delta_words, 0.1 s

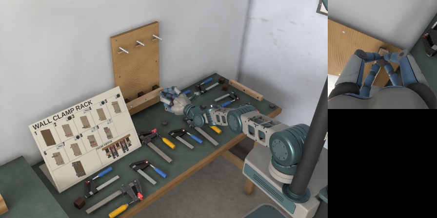R 11 999 1409, -66 2 75, -27 93 -26, 23, tips 0 -21 157, 19 0 157, 0 21 157, -23 0 157. Base. Camera 1119, 0 61 79, 100 0 0

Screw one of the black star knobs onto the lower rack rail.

R left 1 up 1 away 2 tipnear 1 tipright 1 close 15t500512494i484502492m501480490r518501492
